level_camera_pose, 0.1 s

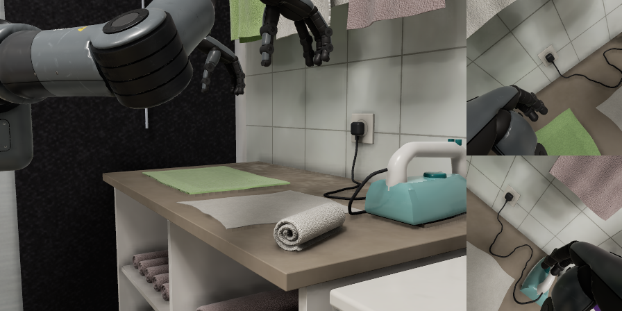R 104 -88 830, 5 100 -1, 88 -4 47, 86, tips 17 -4 124, 28 98 125, 6 99 125, -17 98 121. L -27 -51 1185, -2 100 -5, -86 -4 -50, 82, tips 17 3 124, 28 -95 125, 6 -96 125, -17 -96 121. Camera 1072, 0 10 99, 100 1 0
R526478457505600499588496547086t500500500i500500500m500500500r500500500 L493487546498600495414496450082t500500500i500500500m500500500r500500500

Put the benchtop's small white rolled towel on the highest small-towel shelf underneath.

R530482457516599496588487546076t500502500i500497500m500496500r500498500 L493488546494598483418486445064t500490500i499510500m500511500r501511500
